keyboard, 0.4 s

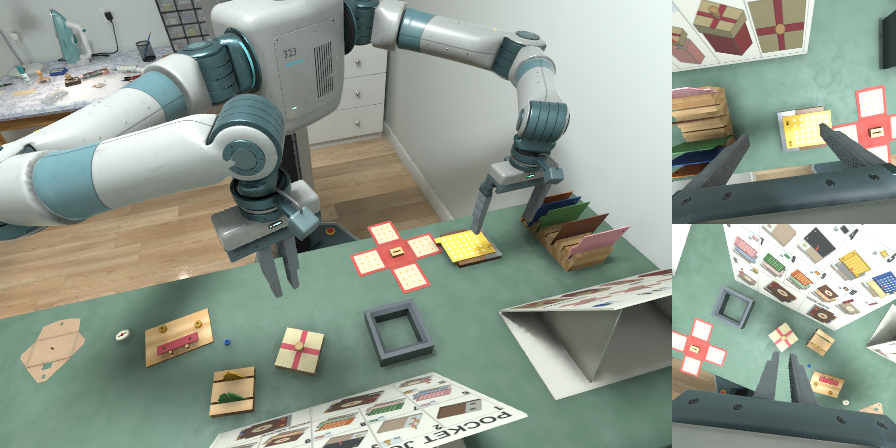R -102 447 307, -1 100 -2, -85 -2 -53, 18. L 371 597 570, 1 100 -3, -97 0 -25, 128. Base. Camera 707, -3 72 70, 100 4 0

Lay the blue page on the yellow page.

L> d41 r31 w28 k15 l4
